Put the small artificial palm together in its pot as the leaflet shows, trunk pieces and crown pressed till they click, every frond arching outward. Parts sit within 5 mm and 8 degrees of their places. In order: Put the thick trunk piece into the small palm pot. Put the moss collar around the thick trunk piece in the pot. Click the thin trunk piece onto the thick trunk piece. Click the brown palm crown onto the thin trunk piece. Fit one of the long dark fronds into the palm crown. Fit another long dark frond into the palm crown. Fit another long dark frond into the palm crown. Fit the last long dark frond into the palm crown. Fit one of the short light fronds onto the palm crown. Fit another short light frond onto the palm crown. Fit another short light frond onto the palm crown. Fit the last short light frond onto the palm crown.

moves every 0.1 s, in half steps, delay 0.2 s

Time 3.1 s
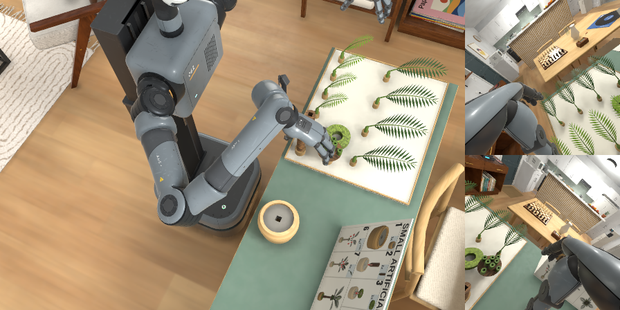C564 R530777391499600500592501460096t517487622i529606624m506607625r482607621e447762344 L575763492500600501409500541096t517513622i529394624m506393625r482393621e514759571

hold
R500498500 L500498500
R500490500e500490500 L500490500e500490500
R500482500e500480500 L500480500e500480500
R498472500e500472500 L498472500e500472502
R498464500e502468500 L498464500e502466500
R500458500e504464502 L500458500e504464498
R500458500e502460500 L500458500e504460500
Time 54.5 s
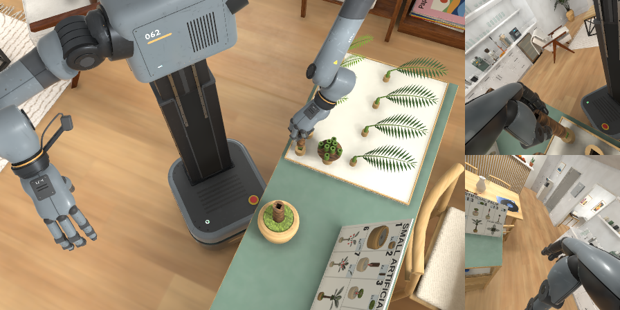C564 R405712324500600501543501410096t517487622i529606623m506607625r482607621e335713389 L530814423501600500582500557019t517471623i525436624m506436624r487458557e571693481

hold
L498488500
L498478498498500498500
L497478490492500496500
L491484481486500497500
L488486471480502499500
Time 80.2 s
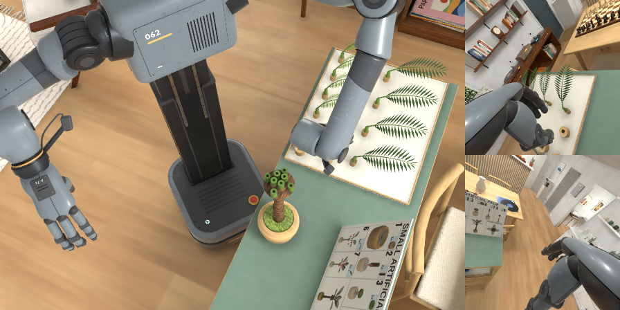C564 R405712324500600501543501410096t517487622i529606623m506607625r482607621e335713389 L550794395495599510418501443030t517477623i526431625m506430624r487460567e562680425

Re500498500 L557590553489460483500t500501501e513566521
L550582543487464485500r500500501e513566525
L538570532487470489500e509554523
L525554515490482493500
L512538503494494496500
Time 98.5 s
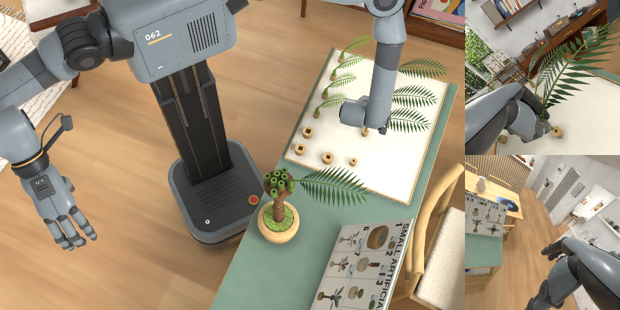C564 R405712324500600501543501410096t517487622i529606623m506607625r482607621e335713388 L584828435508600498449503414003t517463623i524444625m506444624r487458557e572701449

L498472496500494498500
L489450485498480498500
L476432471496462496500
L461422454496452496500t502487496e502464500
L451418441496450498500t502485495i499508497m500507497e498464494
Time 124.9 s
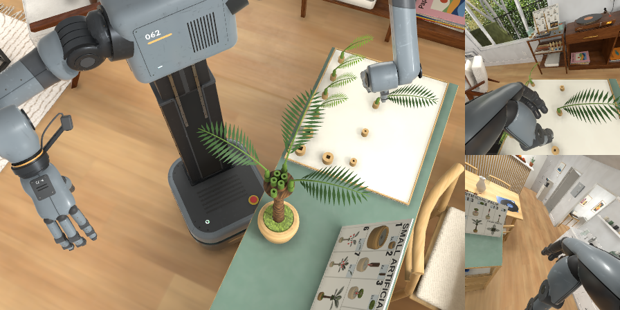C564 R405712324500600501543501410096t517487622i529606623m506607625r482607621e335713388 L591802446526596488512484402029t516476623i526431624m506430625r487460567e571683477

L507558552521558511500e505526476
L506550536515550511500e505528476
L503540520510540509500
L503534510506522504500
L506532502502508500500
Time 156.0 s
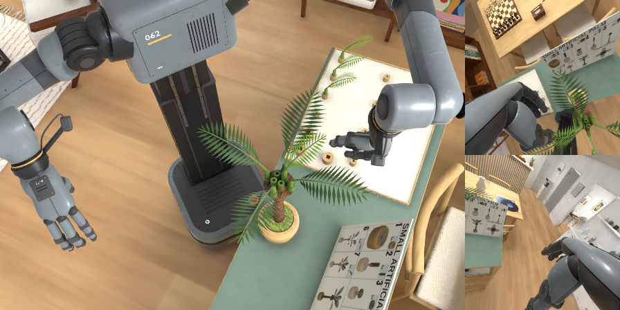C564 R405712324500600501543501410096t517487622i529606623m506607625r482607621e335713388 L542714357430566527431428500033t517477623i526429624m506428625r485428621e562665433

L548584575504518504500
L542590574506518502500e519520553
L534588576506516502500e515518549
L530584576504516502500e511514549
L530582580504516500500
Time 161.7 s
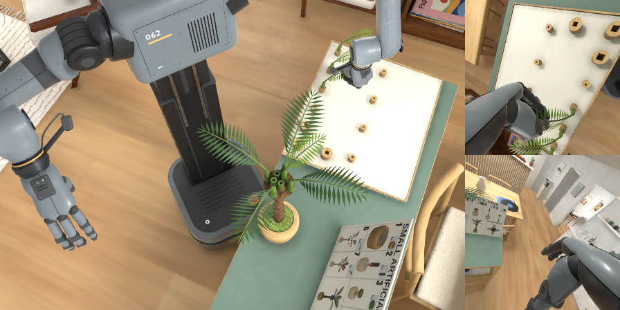C564 R405712324500600501543501410096t517487622i529606623m506607625r482607621e335713388 L565805470468564569445428541000t517458622i524445626m506446624r487447622e566678489

hold
Lt503475488r501510495
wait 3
L500506500
L500514500
L502518498
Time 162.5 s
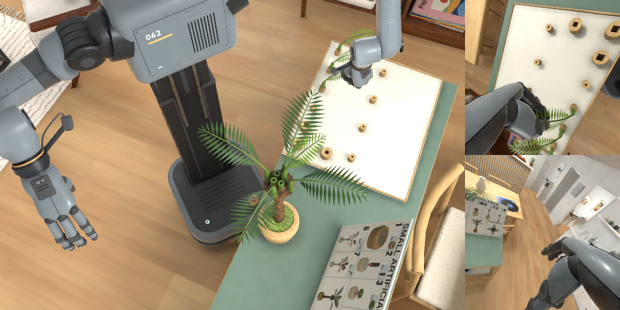C564 R406712324500600501543501410096t517487622i529606623m506607625r482607621e335713388 L565805470467564570445427541000t517458622i524445626m506446624r487448622e566678489

L502518496
L500522500t502474488m500507497r501507497
L498528502
L498526502
L494526506t504471485i498521490r500505498
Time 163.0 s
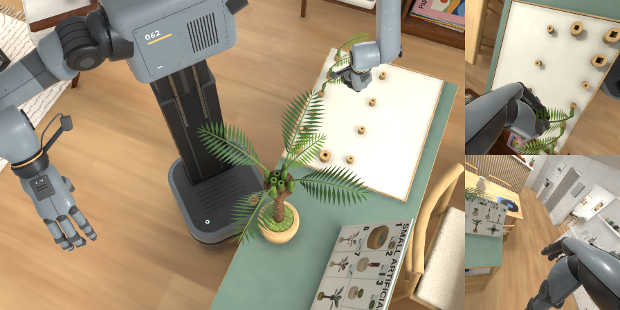C564 R405712324500600501543501410096t517487622i529606623m506607625r482607621e335713388 L565810469467564570445427541000t517459623i524445626m506447624r487450621e569681485

L489524511
hold
R502496506 L489512519
hold
L500500502500500500500 B500500500
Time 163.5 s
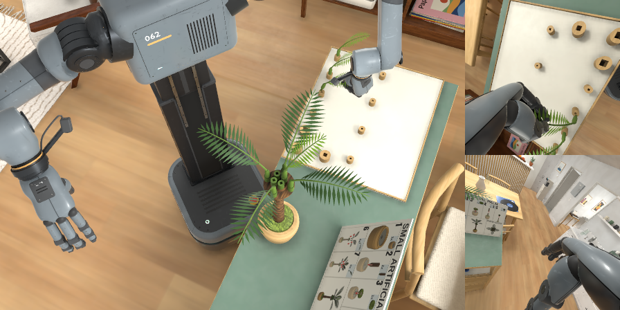C564 R405713323500600501542501409096t517487622i529606623m506607625r482607621e335713389 L567813467468564570444428541000t514461623i524448625m506448623r487449622e570684481

hold
hold
hold
hold
L500500500
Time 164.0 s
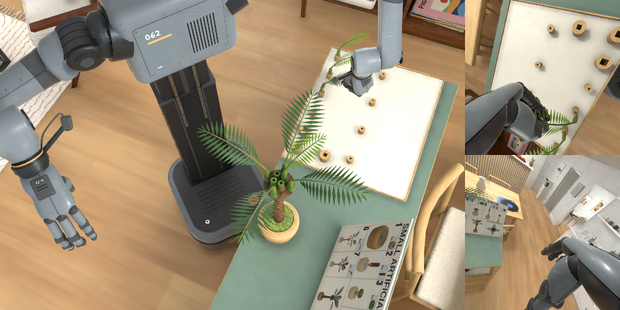C564 R405712324500600501543501410096t517487622i529606623m506607625r482607621e335713388 L567813468468564570445427541000t514461622i524448625m506448624r487449622e570684482

hold
hold
hold
hold
Lt503483494i499511496m500504498r500504498
Lt500498500i500501500m500501500r500501500
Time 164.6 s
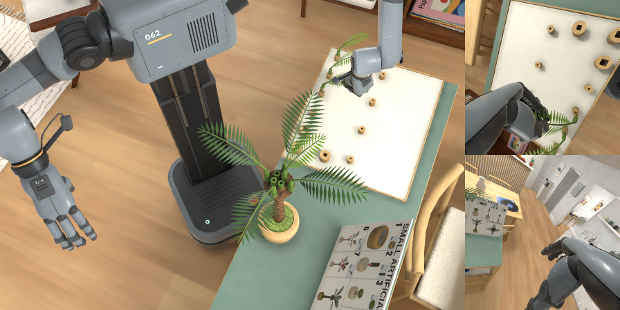C564 R405712324500600501542501409096t517487622i529606623m506607625r482607621e335713388 L567813467468564570445427541000t514461622i524448625m506448624r487449622e570684481

Lt500501500i500499500m500499500r500499500
L500500502t500501500i500499500m500498500r500498500
Lt500501499i500498499m500498499r500498499
Lt500502499i500498499m500497499r500497499
Lt501508500i501488499m500492500r499489500
Lt502515501i502484500m500486501r499484500
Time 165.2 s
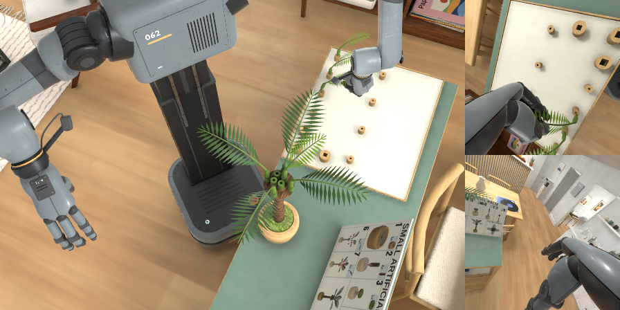C564 R405712324500600501542501409096t517487622i529606623m506607625r482607621e335713388 L567813467468564570445428541003t514464622i524445625m506445624r487446622e570684482

Li501485500m500486501r499488499
Lt502508500r499491499
Lt501502500m500495500
hold
hold
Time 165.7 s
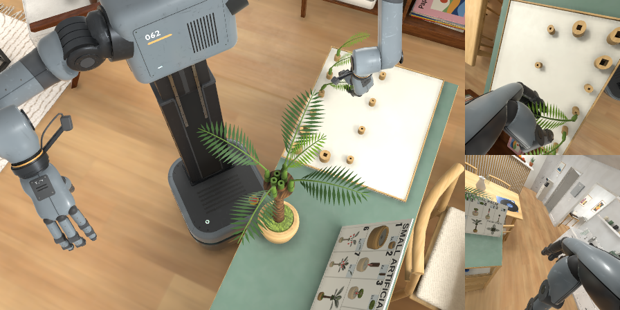C564 R405712324500600501542501409096t517487622i529606623m506607625r482607621e335713388 L567813467468564570444428541032t516478623i526429624m506430624r485430621e570684482

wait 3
L496500500
L494498500
L498492494
R500500500 L505484486500500502500
L507482482
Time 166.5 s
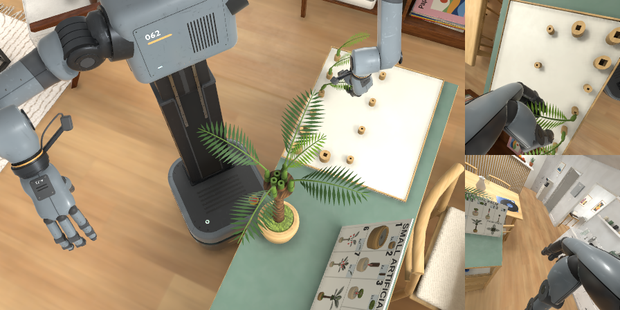C564 R405712324500600501542501409096t517487622i529606623m506607625r482607621e335713388 L566813467468564570444428541033t517478623i526428624m506428624r485428621e570684482

L509484478
L509480474
L512476471
L512474473
L509478476
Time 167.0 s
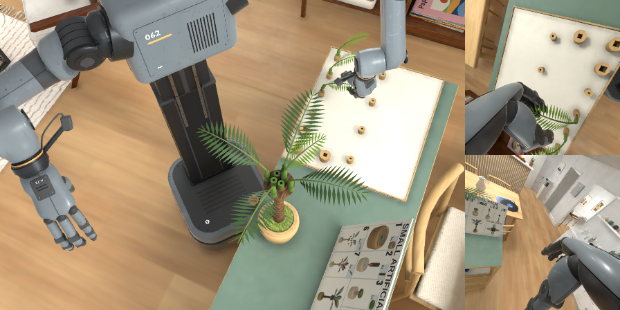C564 R405712324500600501542501409096t517487622i529606623m506607625r482607621e335713388 L568808462468564570445427541033t517478623i526428624m506428624r485428621e569682482

L505486486
hold
hold
hold
hold
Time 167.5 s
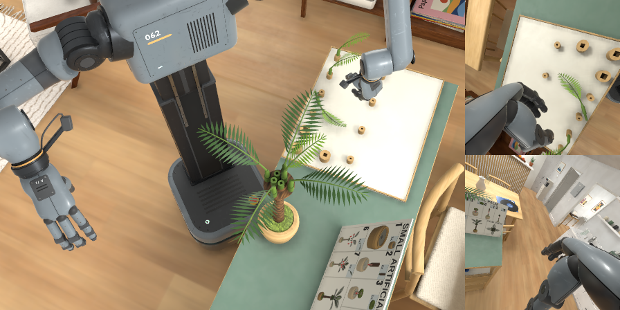C564 R405712324500600501542501409096t517487622i529606623m506607625r482607621e335713388 L570803457467564570445427541033t517478623i526428624m506428624r485428621e569681483

hold
hold
hold
hold
hold
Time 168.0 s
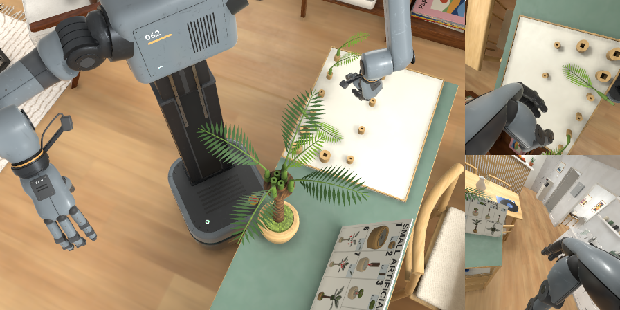C564 R405712324500600501542501409096t517487622i529606623m506607625r482607621e335713388 L570803457467564570445427541033t517478623i526428624m506428624r485428621e569681483

hold
hold
hold
hold
hold
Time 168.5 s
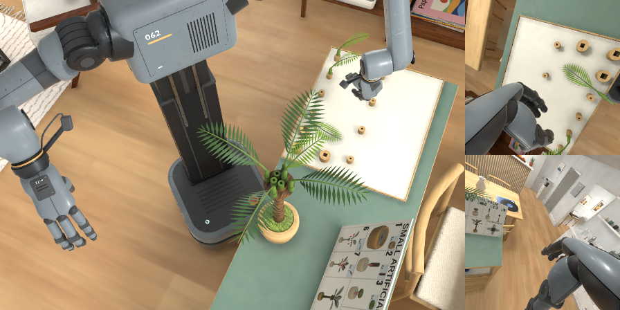C564 R405712324500600501542501409096t517487622i529606623m506607625r482607621e335713388 L570803457467564570445427541033t517478623i526428624m506428624r485428621e569681483

hold
hold
L500496498
L500492494498498500500
L503486490
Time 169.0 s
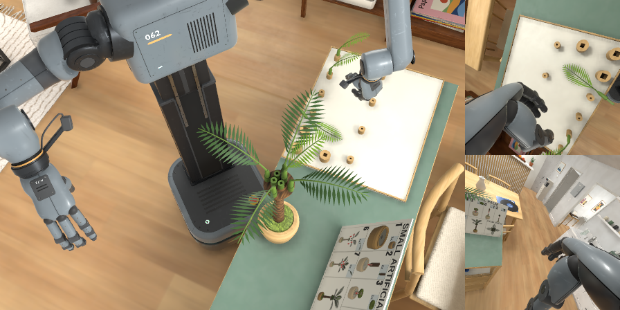C564 R405712324500600501542501409096t517487622i529606623m506607625r482607621e335713388 L570803457468564570445427541033t517478623i526428624m506428624r485428621e569681483

L503482488
L502484492
L500488496500498498500
L498496500
L496504506502500500500
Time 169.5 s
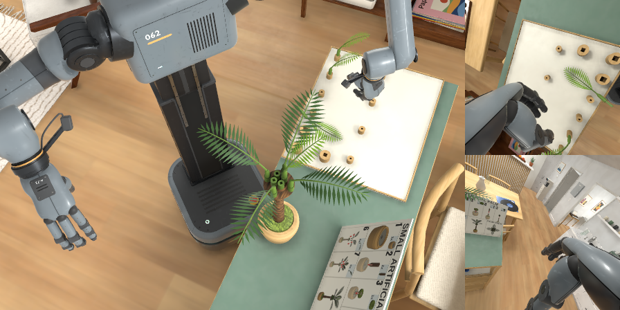C564 R405712324500600501542501409096t517487622i529606623m506607625r482607621e335713388 L571800455467564569445428541033t517478623i526428624m506428624r485428621e568679484

L493510514
L493514518
L493510512
hold
hold
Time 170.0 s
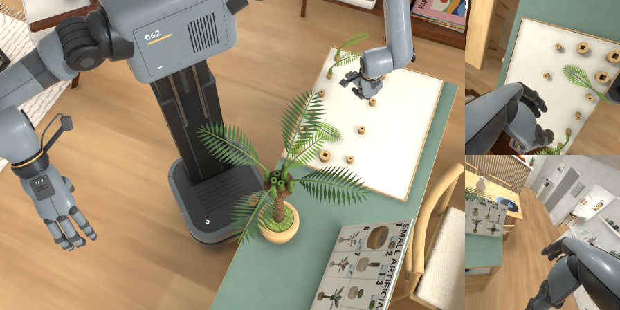C564 R405712324500600501542501409096t517487622i529606623m506607625r482607621e335713388 L569802458467564569444428540033t517478623i526428624m506428624r485428621e568680485

hold
Lt500501500i500499500
Lt500509502i501490502m500495501r500505498
Lt500521502i502478502m500483502r502521486
Lt500529499i502474500m500472501r502532465
L500500502t501526497i502476497m500471499r501526456
Lm500480498r500511464
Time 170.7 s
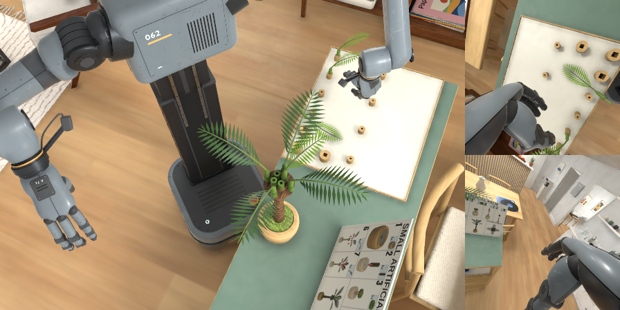C564 R405712324500600501542501409096t517487622i529606623m506607625r482607621e335713388 L569802458467564569444428540050t516486625i527418627m506422626r486436618e568680485

Lt500508498
Lr500501493
Lr500499495
L498500500500492500500t500495501i499505501m500506500
L496502500500480498500t500490502i499511501m500511500
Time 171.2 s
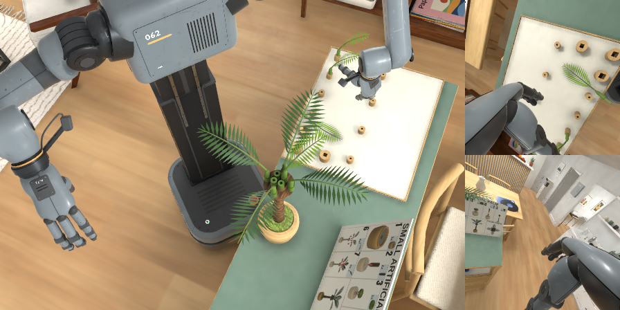C564 R405712324500600501542501409096t517487622i529606623m506607625r482607621e335713388 L569802458467564569444428540096t517512622i529394624m506393625r487461571e568680485

L492508502502464494500t500487502i499511501m500512500
L490512503504448492500t500488501i499512500m500512500
L488514503507440490500i499511500m500512500
L486514503509436490500i499511500m500512500
L484514503511436491500i499511500m500512500
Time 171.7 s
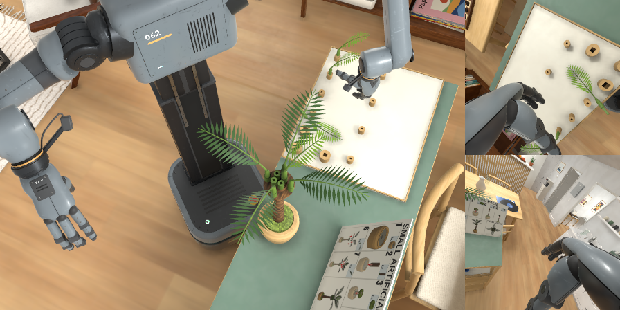C564 R405712324500600501542501409096t517487622i529606623m506607625r482607621e335713388 L567803458452564560433429523079t517501624i528407625m506406625r487460567e569680484

L484514503511436489500t500498498i499511500m500512500
L484512503511436489500t500493499i499512500m500512500
L484512503513436489500t500490500i499512500m500512500
L484514501515436489500t500489500i499506500m500507500e505506486
L482514501515436491500t500489500i499506500m500505500
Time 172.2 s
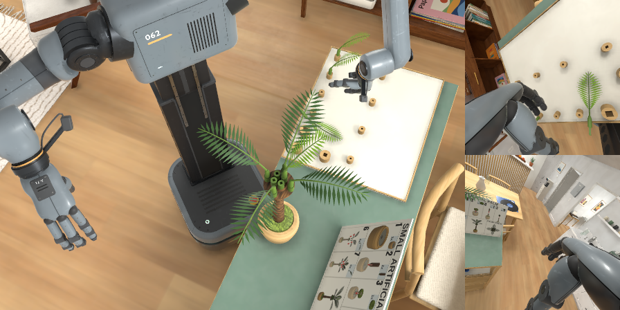C564 R405712324500600501542501409096t517487622i529606623m506607625r482607621e335713388 L562807457431566529428437472053t517494624i526425625m506425625r487460567e570683483

L482512499517438491500t500489500m500503500
L482512501519438489500t500489500m500503500
L482512501519438489500t500497499i500503499m500503499
L482514501519438491500t501488497i499507498m500507498r500500498
L482514501521438491500t500496500i500499500m500500501r500501500
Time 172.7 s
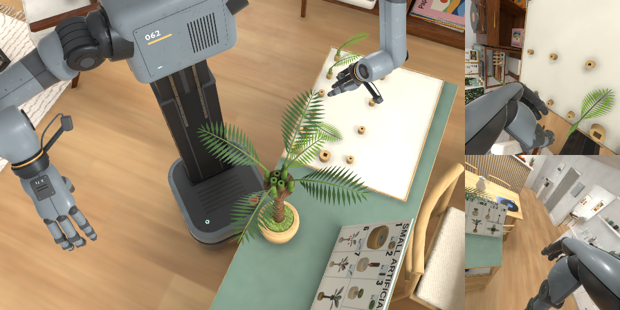C564 R405712324500600501542501409096t517487622i529606623m506607625r482607621e335713388 L557811455430571497454451426027t517478624i525434625m506434625r487460567e571685480

L480512499521438491500t500493499i500502499m500502499r500500499
L480512499523438491500t499503501i500496501m500497501r500500501
L482512497523438491500t499502500m500498500
L482510497525440491500t500502501
L482510497524440493500
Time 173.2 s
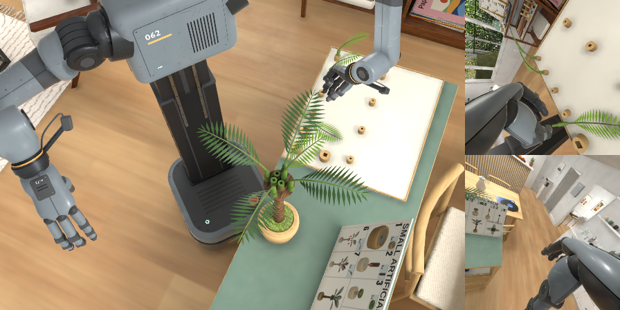C564 R405712324500600501542501409096t517487622i529606623m506607625r482607621e335713388 L553815454446580474502470405016t517470623i525437624m506437624r487460566e571688479

L484510497524440495500
L484510497526440495500
L482510495526440495500
L482510495526440495500
L484508493528440498500
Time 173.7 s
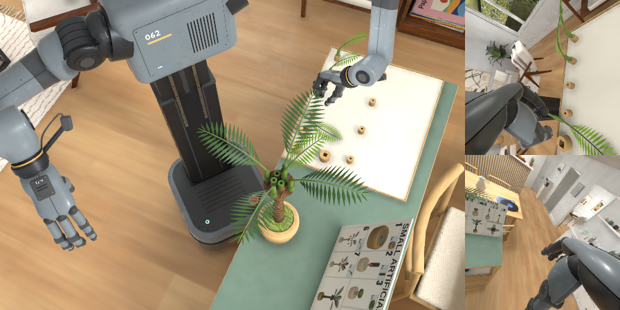C564 R405712324500600501542501409096t517487622i529606623m506607625r482607621e335713388 L549819453468590470554491417021t517472624i525435625m506435624r487460567e572692478

L486508493528442498500
L486508493528442498500
L484508495528440500500
L486508495530440500500
L488510493530442502500
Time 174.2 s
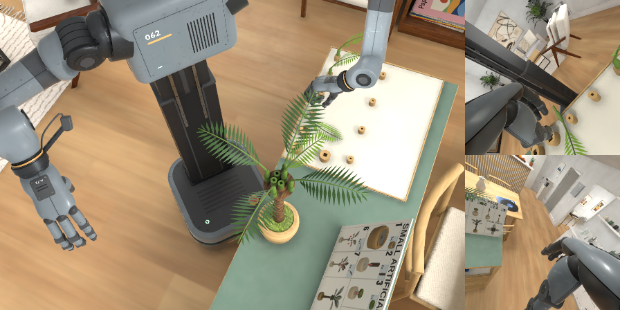C564 R405712324500600501542501409096t517487622i529606623m506607625r482607621e335713388 L546822452486597483591506459021t517472624i525435625m506435624r487460567e572695478

L488510493530442502500
L490510491530442502500e500510498
L490508493530442504500e500508498
L492510496530442506500e500510498
L492510496530444506500e500506500
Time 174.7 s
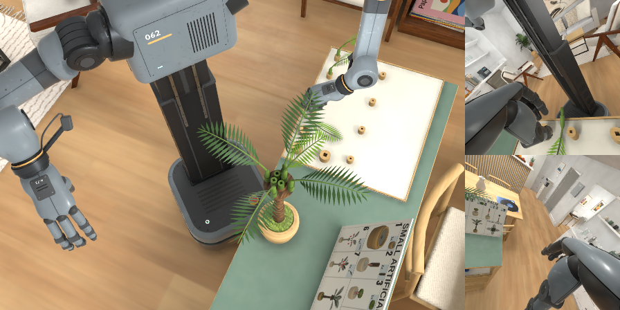C564 R405712324500600501542501409096t517487622i529606623m506607625r482607621e335713389 L543824452488599505598511517021t517472624i525435625m506435624r487460567e572697478

L494510496528446506500
L494510498526450505500
L496510500522458505500
L498512502514472503500
L496518504506486500500
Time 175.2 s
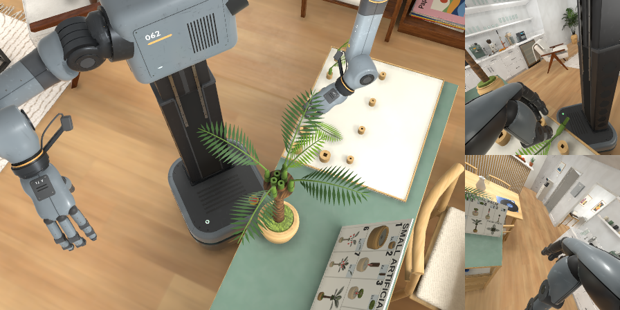C564 R405712324500600501542501409096t517487622i529606623m506607625r482607621e335713388 L540827451475594523575504566021t517472624i525435625m506435624r487460567e572700478

L494518506
hold
hold
L500500500500500500500
hold
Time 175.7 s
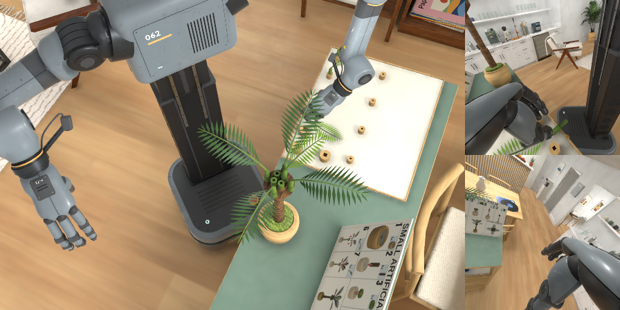C564 R405712324500600501542501409096t517487622i529606623m506607625r482607621e335713388 L539830452470592525565501576021t517472624i525435625m506435624r487460567e571703478

L496508504
L489522509
L487534511
L487538511
L489534511
L492524508
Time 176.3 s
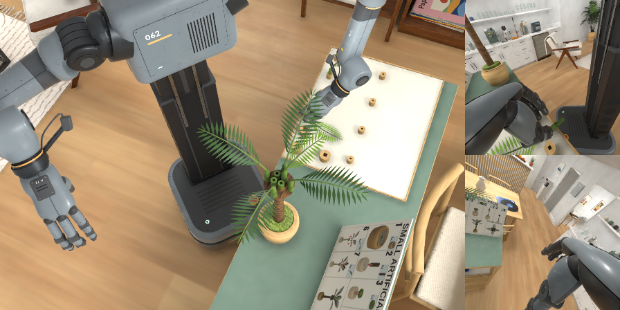C564 R405712324500600501542501409096t517487622i529606623m506607625r482607621e335713388 L537835454470592525565501576021t517472624i525435625m506435624r487460567e571707477

L492518506
R500500500 L496516504
L496512504
hold
hold
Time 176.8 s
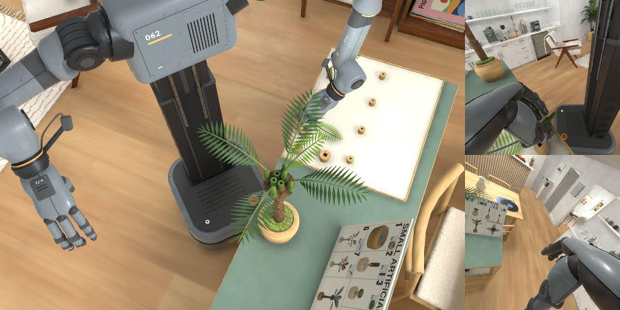C564 R405712324500600501542501409096t517487622i529606623m506607625r482607621e335713388 L535841456470592525565501576021t517472624i525435625m506435624r487460567e570713477

Lt500497500i500503500m500503500
Lt500495500i500505500m500505500
Lt500495500i499505500
Lt500495500i499506500m500505500
Lt500496500i499506500m500505500
Lt499500500i499506500m500505500
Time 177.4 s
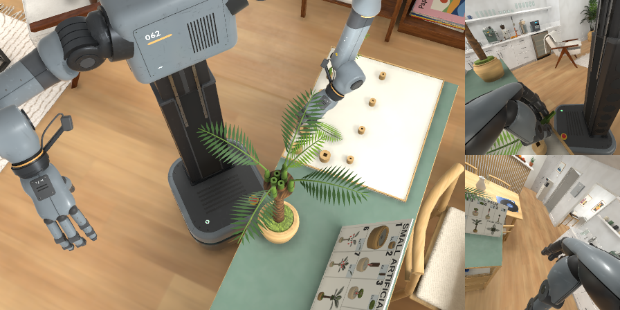C564 R405712324500600501542501409096t517487622i529606623m506607625r482607621e335713388 L534842456470592525565501576013t517468624i525439625m506439625r487460567e570714477

Lt500494498i500503499m500502499
Lt502484494i500506497m500505497r500500498
Lt503474490i499510495m500508495r500500497
Lt503474489i499512494m500511494
Lt503475490i499513494r500500497
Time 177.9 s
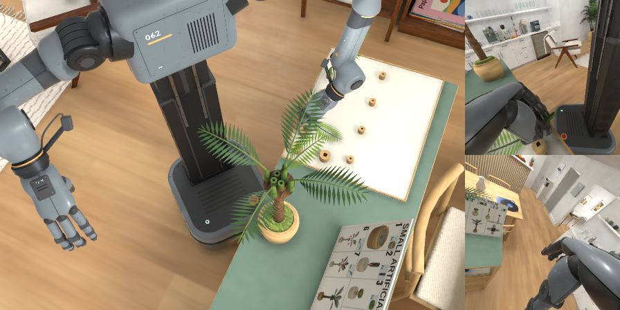C564 R405712324500600501542501409096t517487622i529606623m506607625r482607621e335713388 L534842456470592525565501576008t517466624i524442625m506442625r487460566e570714477

L500492500i499513495r500500497
L500484500
L500480502r500500497
L500478502
L502470502
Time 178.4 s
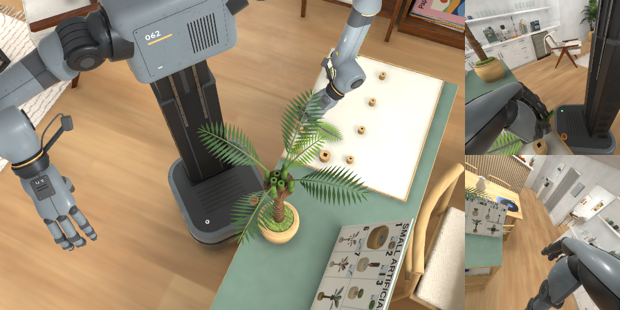C564 R405712324500600501542501409096t517487622i529606623m506607625r482607621e335713388 L535840456470592525565501576006t517464623i525442624m506442624r487460562e570712478

L502464500i499514495r500499497
L500464500
L498470498
L500482498
L500494500r500498499
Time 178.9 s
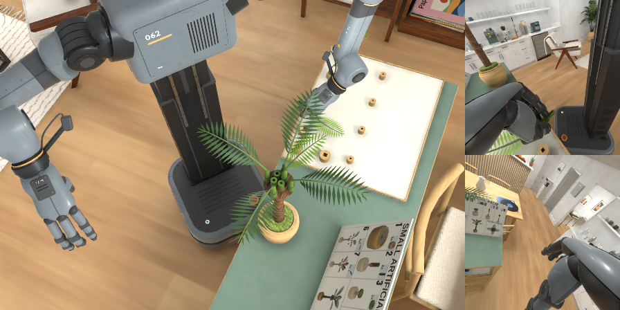C564 R405712324500600501542501409096t517487622i529606623m506607625r482607621e335713388 L535832456470592525565500576006t517464623i524442625m506442624r487459558e571704480

hold
hold
L500490500
L498480500496502502500
L494486498484504501500
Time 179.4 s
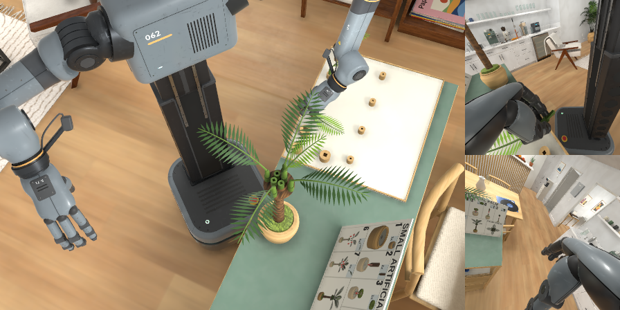C564 R405712324500600501542501409096t517487622i529606623m506607625r482607621e335713388 L535830456470592525565501576006t517464623i524442625m506442624r486457556e571702481

L490498497474506501500
L482504497466508502500
L476508493462510500500
L474512491460508498500
L474516491458506496500e493526512
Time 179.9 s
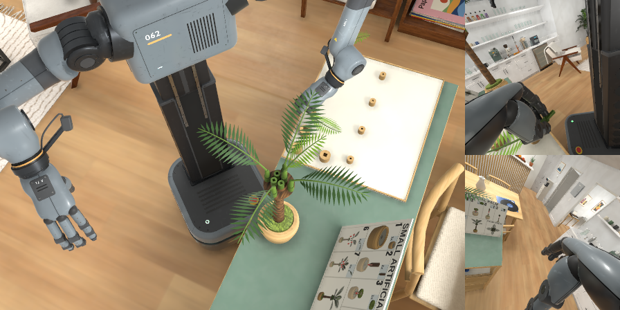C564 R405712324500600501542501409096t517487622i529606623m506607625r482607621e335713388 L532828454470595507569517570006t517464623i524442625m506442624r486457556e570702485

L470516492456504494500
L468516492457504490500
L470516492457500488500
L476514495457496486500
L484514497455494481500
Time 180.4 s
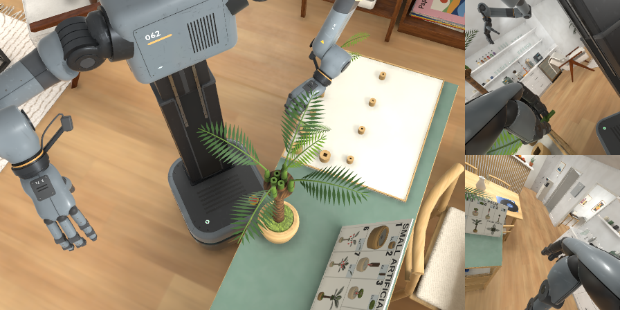C564 R405712324500600501542501409096t517487622i529606623m506607625r482607621e335713388 L524832450475592471574537555006t517464623i524442625m506442624r486457556e567710489

L492514500453490477500
L502514504452484471500
L512514507452480465500
L521512511452476459500
L527508514454472455500e456548532
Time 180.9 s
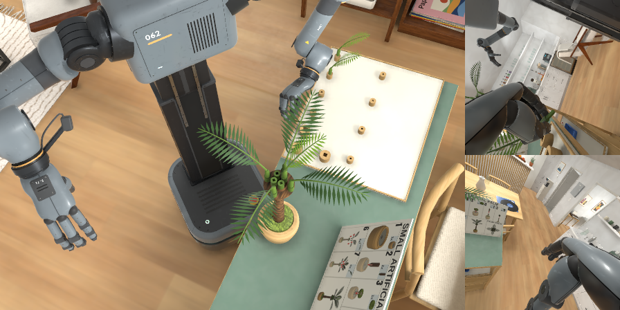C564 R405712324500600501542501409096t517487622i529606623m506607625r482607621e335713388 L523836448498574432578543545006t517464623i524442625m506442624r486457556e561721497

L529504516459470454500e454544527
L531500516465466450500e450544529
L533496518469462448500
L531494520473462448500
L527492520477460449500
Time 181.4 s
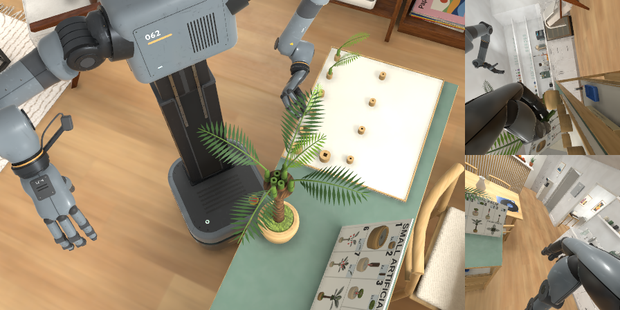C564 R405712324500600501542501409096t517487622i529606623m506607625r482607621e335713388 L533835452544534417580526554006t517464623i524442625m506442624r486457556e549733506

L525492517481456449500t504476490i499514494
L521492513487454451500
L516494507490458455500
L508502502496466466500
L504510502499474478500e467530486
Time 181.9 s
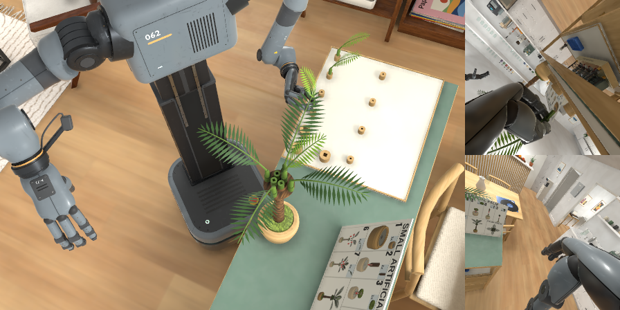C564 R405712324500600501542501409096t517487622i529606623m506607625r482607621e335713388 L542831458579491440561503579006t517464623i524442625m506442624r486457556e533744511

L500516500499486490500
L500518498
L500512500
hold
hold
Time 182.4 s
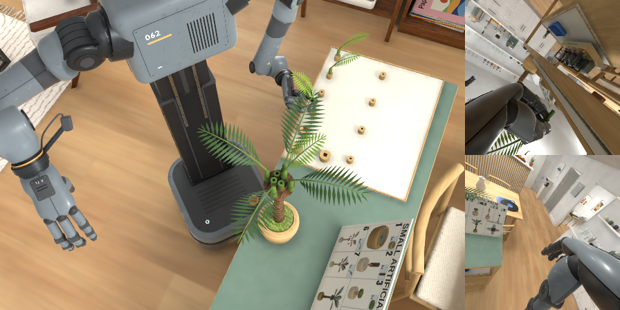C564 R405712324500600501542501409096t517487622i529606623m506607625r482607621e335713388 L543834459585478453548497588006t517464623i524442625m506442624r486457556e524752508

hold
L500502498500500498500
L500506498500500496500
L500510498498500496500
L500510498
L500508498
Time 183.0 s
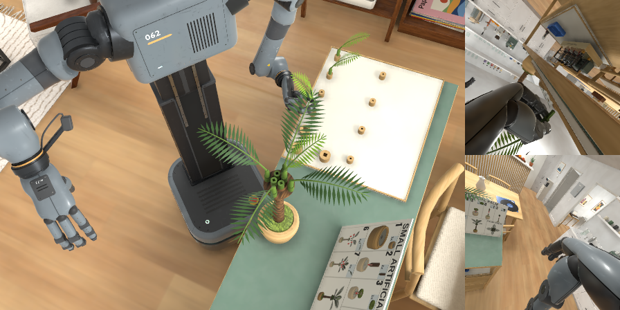C564 R405712324500600501542501409096t517487622i529606623m506607625r482607621e335713388 L543835459585476453548496588006t517464623i524442625m506442624r486457556e523753507

L500508500
L500508502
L500508500
L500508500
L500498500
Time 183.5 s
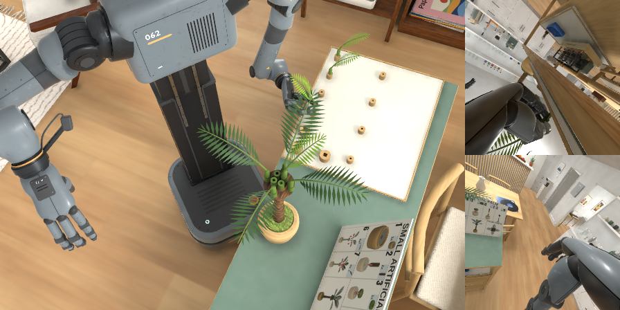C564 R405712324500600501542501409096t517487622i529606623m506607625r482607621e335713388 L543837459585475453548496588006t517464623i524442625m506442624r486457556e520756504

hold
hold
hold
hold
hold
Lt505473489i499516494m500512494
